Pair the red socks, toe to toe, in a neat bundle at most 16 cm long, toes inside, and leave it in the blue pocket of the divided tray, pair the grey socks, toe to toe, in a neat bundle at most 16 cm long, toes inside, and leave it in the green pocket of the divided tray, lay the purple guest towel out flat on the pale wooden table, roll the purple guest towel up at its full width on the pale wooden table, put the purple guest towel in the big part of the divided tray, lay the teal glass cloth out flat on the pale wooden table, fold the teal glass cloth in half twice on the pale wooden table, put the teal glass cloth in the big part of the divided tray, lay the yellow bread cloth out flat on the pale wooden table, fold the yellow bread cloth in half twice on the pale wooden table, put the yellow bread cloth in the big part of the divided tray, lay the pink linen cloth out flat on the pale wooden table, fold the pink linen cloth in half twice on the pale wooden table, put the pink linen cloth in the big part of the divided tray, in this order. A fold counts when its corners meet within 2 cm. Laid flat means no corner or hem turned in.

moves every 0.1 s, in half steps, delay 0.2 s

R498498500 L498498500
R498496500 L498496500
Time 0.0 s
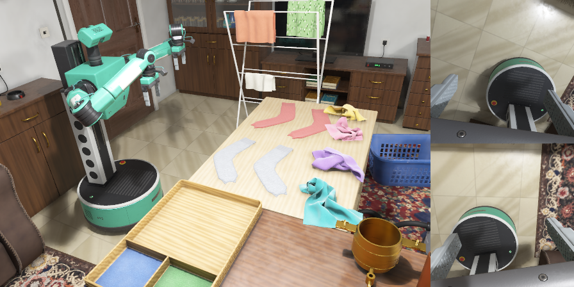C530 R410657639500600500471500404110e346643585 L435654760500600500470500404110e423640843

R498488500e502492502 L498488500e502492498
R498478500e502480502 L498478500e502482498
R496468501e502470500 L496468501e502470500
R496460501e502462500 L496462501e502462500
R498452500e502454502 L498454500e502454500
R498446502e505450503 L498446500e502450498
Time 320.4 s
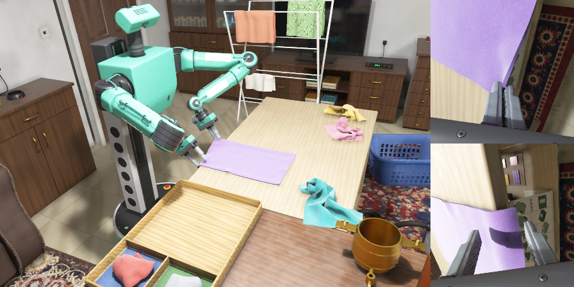C530 R465718583562570466438571533060e441643518 L487713630550582472428557540003e532634691

hold
hold
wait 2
R502498498
R507498494
R513498493
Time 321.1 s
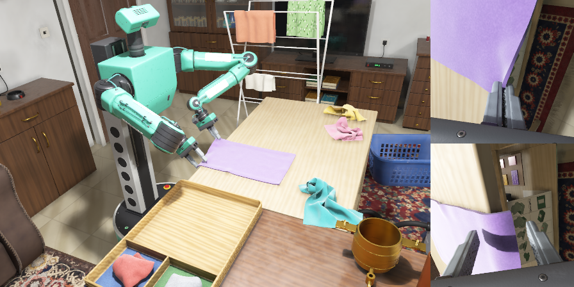C530 R466719583562570466438571533060e441643518 L487713630550582472428557540003e532634691

R517498492500500500497
R516494490
R512490491500500500493
R505486497
R498482500500500500490
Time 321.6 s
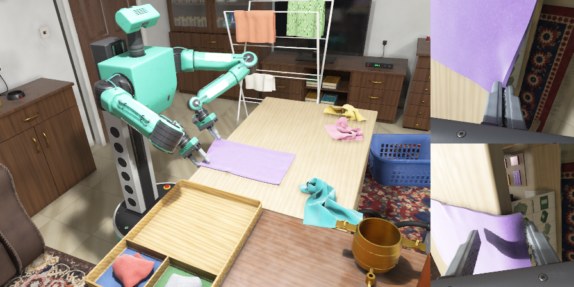C530 R470718581562570466438571534050e440640516 L487713630550582472428557540003e532634691

R492480502
R493480504500500500481
R491486506
R491490506500502498486e508496507
R485500507
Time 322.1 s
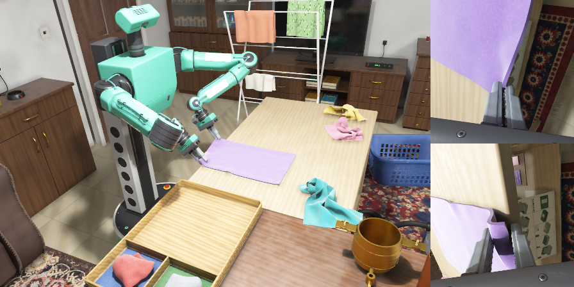C530 R469714581562571466438571534021e440638515 L487713630550582472428557540003e532634691

R487502507500500500494
R491504506500500500494
R493502504
hold
hold
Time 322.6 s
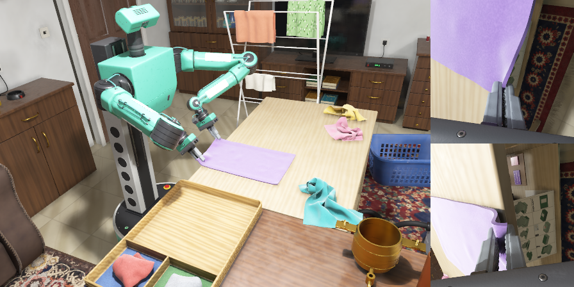C530 R466715582562570465438571534009e441639517 L487713630550582472428557540003e532634691

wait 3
R498496500504500507500 L498496500503500503500
R498490500507500515500 L498494500506500509500
R496486501511498522500 L500490500507500515500
R496484501516498527500 L504488499510500518500
R498484500519500531500 L506486499513500522500e503456526
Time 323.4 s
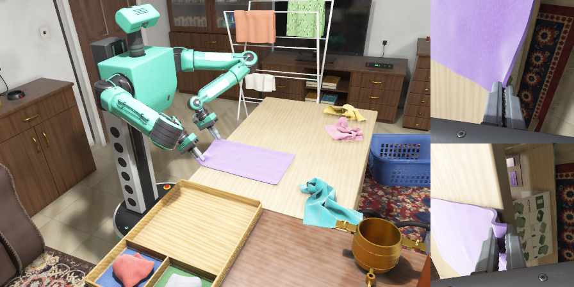C530 R466714582557576468434566536009e439636514 L487712630546585475426553541003e532632693

R500484500519500533500 L507486496514500526500
R502486500517500533500 L507486494514500528500
R504486499517500533500 L509484494514500528500
R505488497517500531500 L509486494516500529500
R507488494517500531500 L511488494516500529500
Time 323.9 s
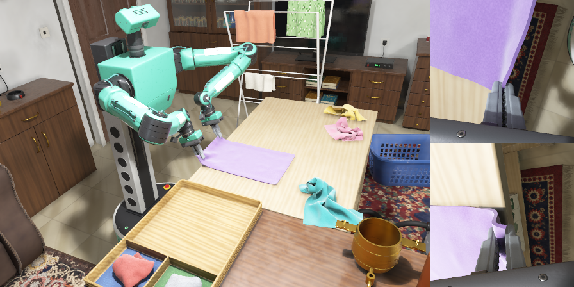C530 R466710582533592481419538544009e431626507 L489709629527595485417531546003e532622700

R509492494519500531500 L513490493515500530500
R509496494519500531500e489486494 L511494494515500530500
R511498496517500533500 L511496494516500529500
R512496497517500533500 L513498493516500529500
R511498496517500531500 L513498493516500529500
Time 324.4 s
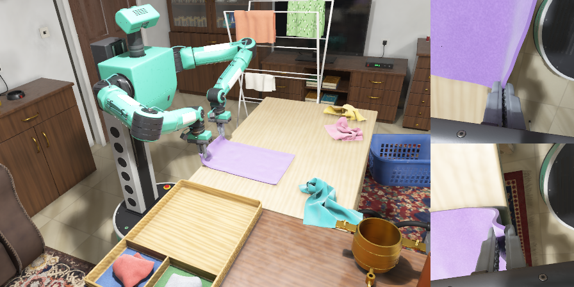C530 R469708581506600497412507547008e427621505 L493707627502600499413502549003e532618703

R512496491517500531500 L513496493516500529500
R510498492517500531500 L510496492516500529500
R510498492517500531500 L512498491516500529500
R510502492517500531500 L513502493515500530500
R513504493519500531500 L515506493515500530500
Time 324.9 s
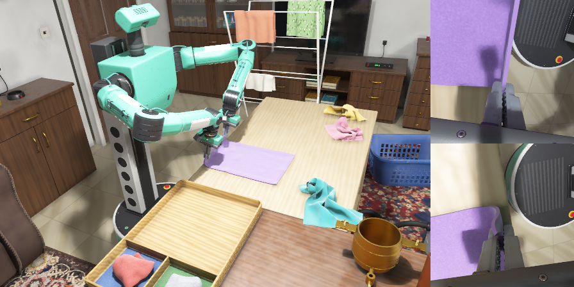C530 R472708579477597512415474546006e429626506 L496706625476596514416472547003e533622701

R513508495517500531500e512524508 L515512495516500529500e499528467
R513510495517500531500e527534523 L515514493516500529500
R513512495515500532500 L513516495516500529500
R511514496515500530500 L511518496516500529500
R507514494513500524490 L508520498513500524500
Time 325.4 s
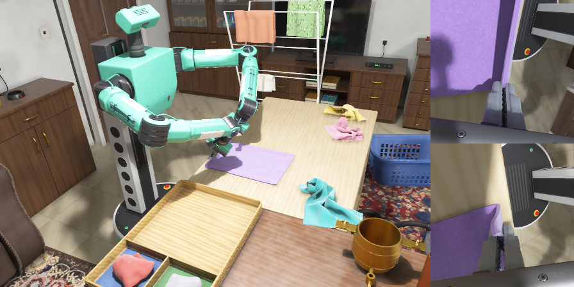C530 R476709577452583527427445539006e434634510 L501709623451583526427445541003e532630694

R505512495510500516500 L504516499510500516500
L500508500506500507500
R498500500500500502500
L498498502500500500500
hold
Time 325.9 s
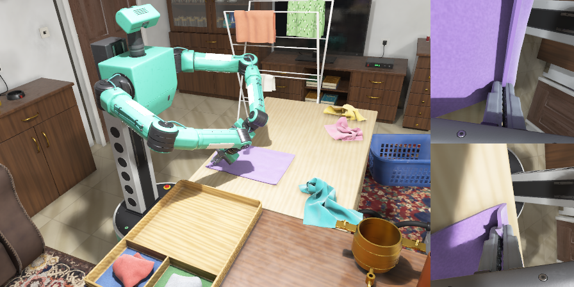C530 R479713576440572533436431534004e437639513 L502713622439572533437431535003e532636689

R498500500500500502500
hold
R498498500
hold
hold
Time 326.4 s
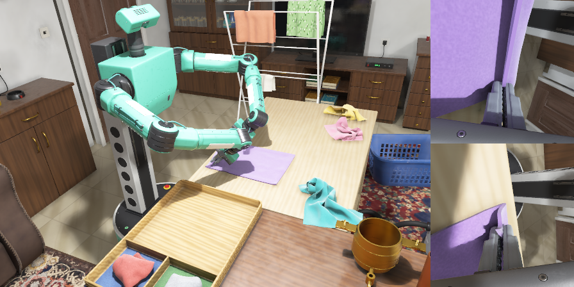C530 R478713576439572533437430534004e437640514 L503713622439572533437431535003e532636689

R498496500500500500514 L500496500500500500514
R500494500500500500513 L502492500
R504490499 L503488497
R507488496 L507488496
R515488493 L516488490
